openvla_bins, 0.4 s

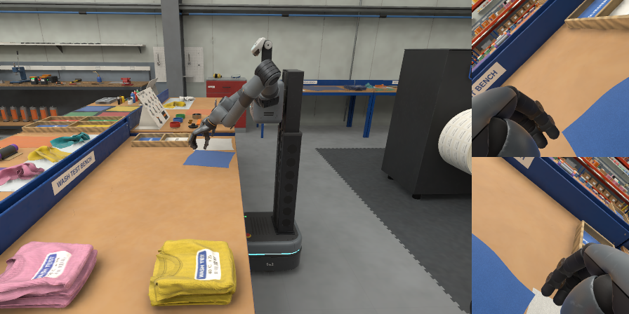R -174 -144 1811, -5 94 34, -100 -5 -1, 34, tips 17 21 124, 26 72 125, 6 72 124, -15 72 121. L -193 -58 1578, -5 94 35, 98 11 -15, 34, tips 17 -22 124, 26 -72 125, 6 -72 125, -15 -72 121. Base. Camera 606, 1 -94 -35

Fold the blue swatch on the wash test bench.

146 152 127 128 138 131 89 128 128 128 128 128 128 128 128 128 128 128 128 141 149 136 129 126 126 88 128 128 128 128 128 128 128 128 128 128 128 128 128 128 128
